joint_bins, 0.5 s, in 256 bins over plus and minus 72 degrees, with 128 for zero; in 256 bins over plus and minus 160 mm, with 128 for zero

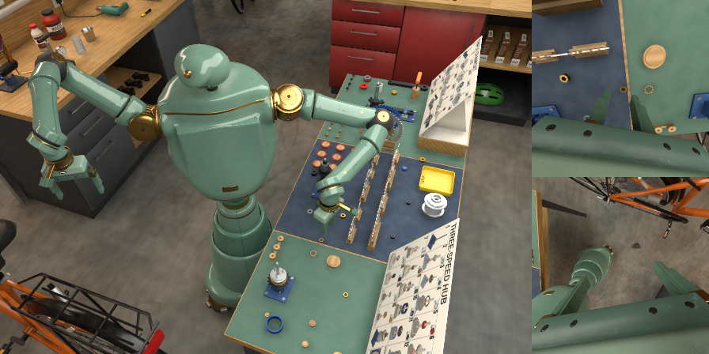R joints 18 138 -9 116 164 -93 39, 306 -419 1269, 0 0 -100, 0 -100 0, 110. L joints 64 74 -85 126 95 -90 -59, 330 325 941, 0 0 -100, 64 -77 0, 34. Torso joints 407. Base. Camera 1167 89 2143, -68 3 -73, 13 99 -8

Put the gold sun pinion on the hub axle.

128 128 128 128 128 128 128 255 107 156 119 135 99 165 91 78 128 128 128 128
